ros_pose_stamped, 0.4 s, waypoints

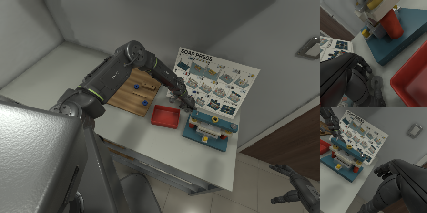R 542 -188 251, -10 26 -96, 72 68 12, 81, tips 13 -10 103, 18 89 104, 3 90 105, -11 90 102, -24 88 86. L 576 268 7, 0 -1 -100, -66 75 -1, 24, tips 13 -14 91, 13 -65 91, 5 -37 62, -8 -34 56, -17 -33 50. Base. Camera 187 -57 753, 29 47 -83, 88 -47 4
right_pose: {position: {x: 0.5423, y: -0.1881, z: 0.2505}, orientation: {x: -0.383, y: -0.913, z: -0.104, w: 0.096}}
right_gripper: {position: 0.0806}
right_thumb: {thumb_x: 0.0126, thumb_y: -0.0103, thumb_z: 0.1033}
right_index: {index_x: 0.0177, index_y: 0.0890, index_z: 0.1043}
right_middle: {middle_x: 0.0033, middle_y: 0.0895, middle_z: 0.1053}
right_ring: {ring_x: -0.0105, ring_y: 0.0899, ring_z: 0.1022}
right_little: {little_x: -0.0236, little_y: 0.0879, little_z: 0.0857}
left_pose: {position: {x: 0.5761, y: 0.2679, z: 0.0075}, orientation: {x: 0.354, y: -0.935, z: 0.004, w: 0.001}}
left_gripper: {position: 0.0244}
left_thumb: {thumb_x: 0.0130, thumb_y: -0.0139, thumb_z: 0.0907}
left_index: {index_x: 0.0133, index_y: -0.0650, index_z: 0.0915}
left_middle: {middle_x: 0.0050, middle_y: -0.0368, middle_z: 0.0623}
left_ring: {ring_x: -0.0079, ring_y: -0.0337, ring_z: 0.0556}
left_little: {little_x: -0.0172, little_y: -0.0328, little_z: 0.0501}
base: {forward: 0.0000, left: 0.0000, turn_left: 0.000}

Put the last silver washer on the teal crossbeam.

right_thumb: {thumb_x: 0.0125, thumb_y: -0.0103, thumb_z: 0.1033}
left_pose: {position: {x: 0.5790, y: 0.2690, z: -0.0007}, orientation: {x: 0.354, y: -0.935, z: 0.004, w: 0.001}}
left_gripper: {position: 0.0248}
left_thumb: {thumb_x: 0.0131, thumb_y: -0.0141, thumb_z: 0.0912}
left_index: {index_x: 0.0133, index_y: -0.0651, index_z: 0.0914}
left_middle: {middle_x: 0.0050, middle_y: -0.0364, middle_z: 0.0624}
left_ring: {ring_x: -0.0080, ring_y: -0.0342, ring_z: 0.0557}
left_little: {little_x: -0.0178, little_y: -0.0332, little_z: 0.0502}
base: {forward: -0.0001, left: 0.0001, turn_left: 0.000}
